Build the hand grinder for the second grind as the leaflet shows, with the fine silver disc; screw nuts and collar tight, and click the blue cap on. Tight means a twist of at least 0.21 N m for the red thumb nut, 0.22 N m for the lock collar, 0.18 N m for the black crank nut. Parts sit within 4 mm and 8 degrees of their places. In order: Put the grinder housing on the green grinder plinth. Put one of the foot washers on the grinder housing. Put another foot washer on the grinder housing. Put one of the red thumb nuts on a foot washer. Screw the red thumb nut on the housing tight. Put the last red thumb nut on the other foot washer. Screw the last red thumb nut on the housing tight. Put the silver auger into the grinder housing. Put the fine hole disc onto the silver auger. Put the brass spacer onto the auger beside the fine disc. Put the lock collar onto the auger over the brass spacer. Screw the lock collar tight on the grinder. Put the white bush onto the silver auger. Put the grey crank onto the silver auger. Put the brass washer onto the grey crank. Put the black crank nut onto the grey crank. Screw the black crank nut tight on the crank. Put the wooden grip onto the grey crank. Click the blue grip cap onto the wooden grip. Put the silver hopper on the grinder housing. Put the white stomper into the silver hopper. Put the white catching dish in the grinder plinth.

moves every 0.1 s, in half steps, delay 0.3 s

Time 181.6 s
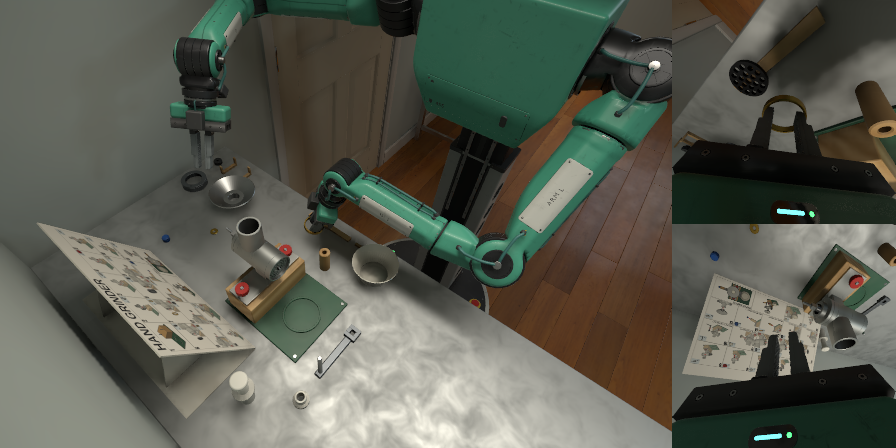C551 R432644402492589455600506495013e448597519 L494702414458590515505519402027e595666357

L536448415565464536500e651512475
L507454390563472530500
L483462382558478528500
L469472382550484523500
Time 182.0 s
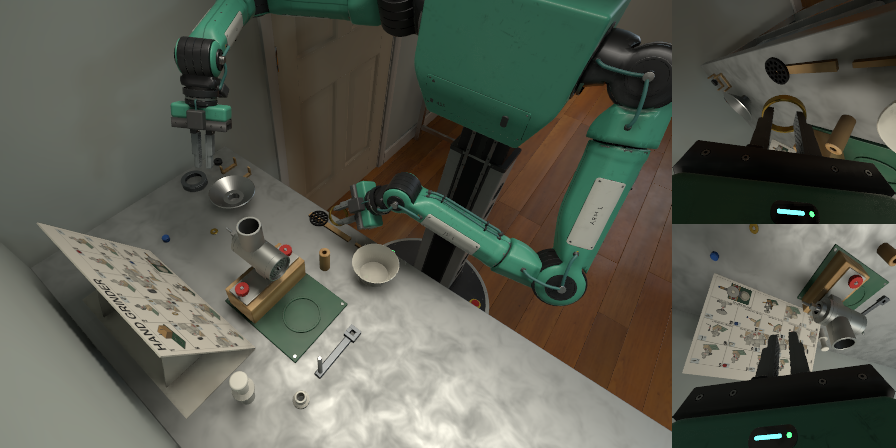C551 R432644402492589455600506495013e448597519 L507691406429563532520561423027e630675354

L466478392542488518500
L465478406535490515500
L467480422529492513500
L468482437523496510500
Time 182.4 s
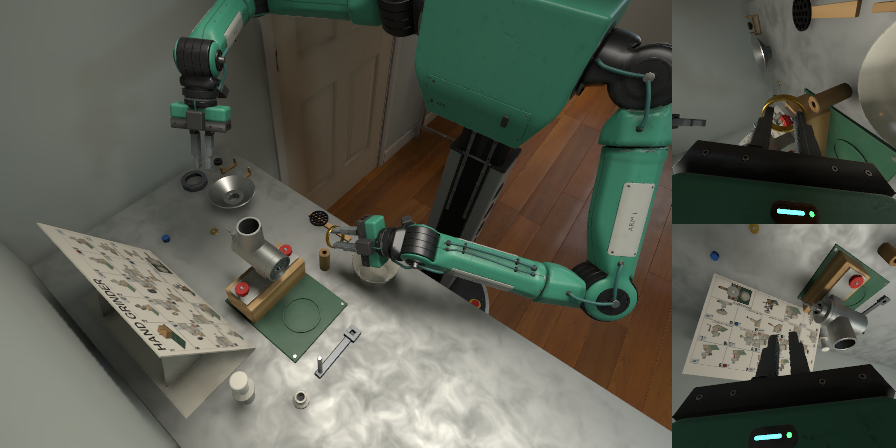C551 R431644402492589455600506495013e448597519 L501684382416536541515588454027e639667342

L467486445523498508500
L462486440525498509500
L456486435529498511500
L449484443533498513500
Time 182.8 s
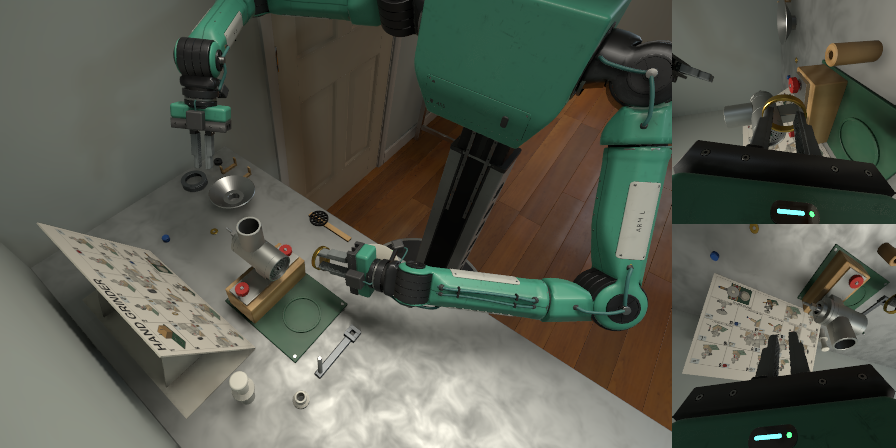C551 R432644402492589455600506495013e448597519 L493681366412521543510596473027e635665339

L450484459533498511500
L457488486521498508500
L469494509510500503500
L486498515
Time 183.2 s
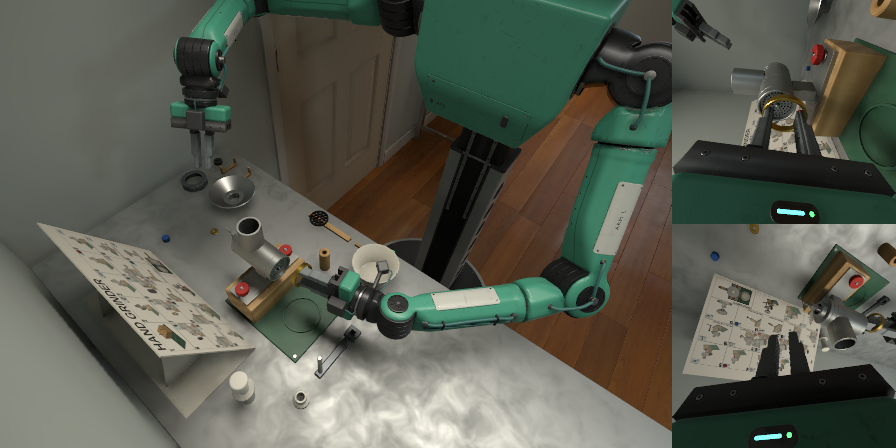C551 R431644402492589455600506495013e448597519 L483678354411504546502600496027e623671349

L499496506
hold
hold
hold
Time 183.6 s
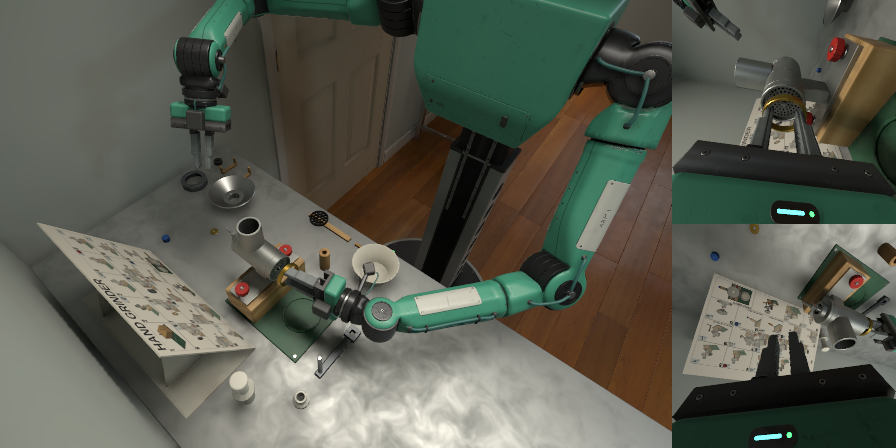C551 R431644402492589455600506495013e448597519 L478678356411500546501600500027e618672352

L493496505
L487496511500500502500
L485496513
L487498513
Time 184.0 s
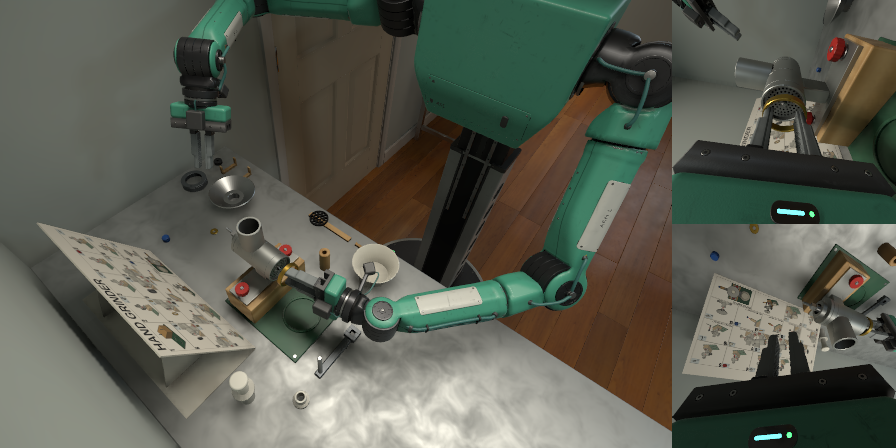C551 R432644402492589455600506495013e448597519 L477678356411501546501600500027e617672352

L489498513
L491498513
L493500509
hold
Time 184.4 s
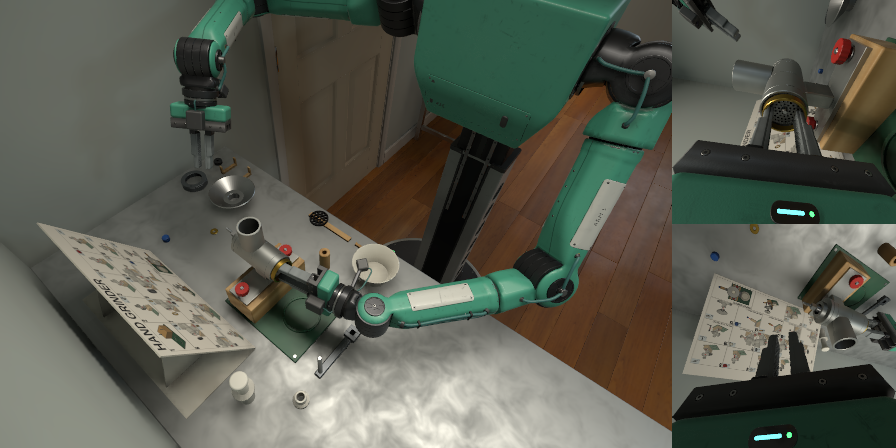C551 R432644402492589455600506495013e448597519 L474677358411500546500600500027e614672354

hold
L502500502500500500490
L502500502500500500490
L502500502500500500490
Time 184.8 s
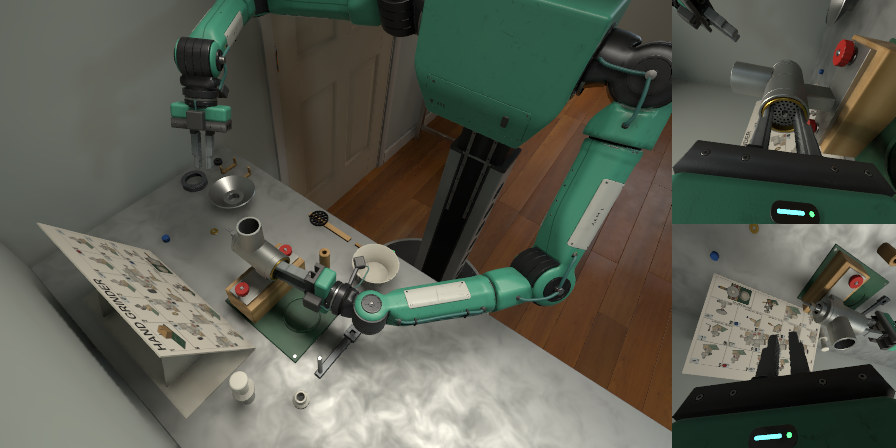C551 R432644402492589455600506495013e448597519 L473677359411500545500600500027e613672354

L502498500500500500496
hold
hold
hold
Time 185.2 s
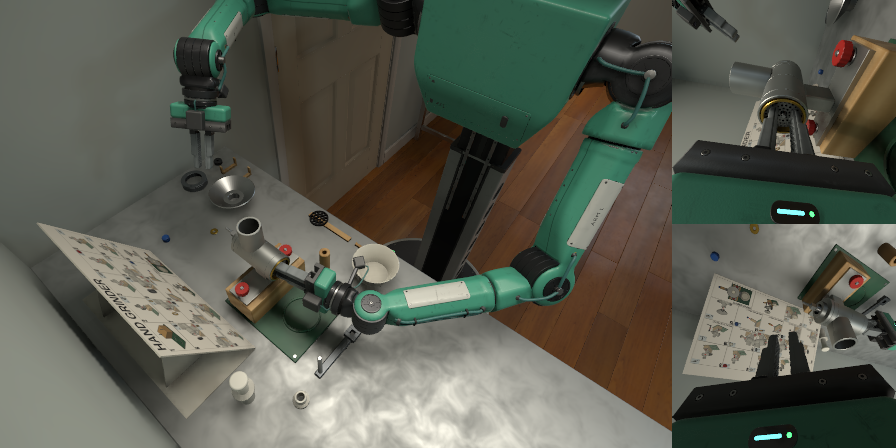C551 R431644402492589455600506495013e448597519 L473678360411500545500600500013e613672354

hold
R508498503484512482500 L519498486
R511500507468526461500 L543496470e534496479
R510502517461538448500 L573490455494496501500
